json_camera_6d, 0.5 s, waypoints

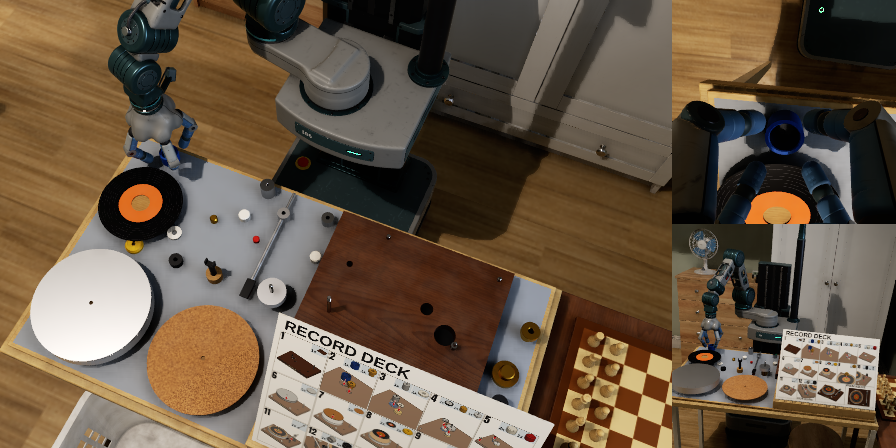R -360 -158 1457, -1 45 89, 47 79 -39, 57, tips 0 -37 157, 37 0 157, 0 39 158, -39 0 158. Base. Camera 2053, 1 -45 -89
{"arm": {"position": [-0.360, -0.158, 1.457], "rotation": [0.883, -0.415, 0.221, 0.470, 0.791, -0.393], "gripper": 0.057, "thumb": [0.000, -0.037, 0.157], "index": [0.037, 0.000, 0.157], "middle": [0.000, 0.039, 0.158], "ring": [-0.039, 0.000, 0.158]}, "base": [0.000, 0.000, 0.000]}

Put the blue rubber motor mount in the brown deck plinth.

{"arm": {"position": [-0.359, -0.150, 1.473], "rotation": [0.883, -0.413, 0.223, 0.470, 0.791, -0.393], "gripper": 0.049, "thumb": [0.000, -0.034, 0.156], "index": [0.031, 0.000, 0.156], "middle": [0.000, 0.032, 0.156], "ring": [-0.032, 0.000, 0.156]}, "base": [0.000, 0.000, 0.000]}
